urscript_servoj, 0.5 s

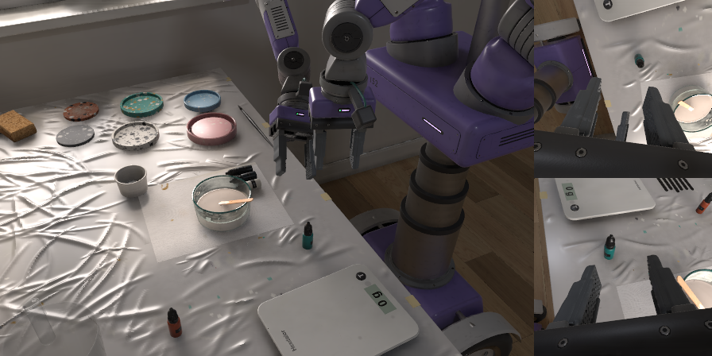R joints 38 69 42 124 0 -15 65, 430 46 114, 34 76 -55, 93 -20 31, 53. L joints 7 28 14 115 -38 46 -78, 418 167 215, 0 0 -100, 93 -37 0, 48. Torso joints 256. Camera 789 741 704, -31 -72 -62, -91 40 -1
servoj([0.6711, 1.2118, 0.7252, 2.1630, 0.0000, -0.2590, 1.1300]) # right
rq_move(111) # right
servoj([0.1271, 0.4810, 0.2419, 2.0102, -0.6551, 0.8116, -1.3695]) # left
rq_move(125) # left
set_torso([0.256])

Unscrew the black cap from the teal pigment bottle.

servoj([0.9007, 1.7611, 0.7920, 1.9277, -0.3616, -0.1940, 1.3492]) # right
rq_move(103) # right
servoj([0.2641, 0.6535, 0.4101, 1.9654, -0.8799, 0.8166, -2.0951]) # left
rq_move(147) # left
set_torso([0.255])
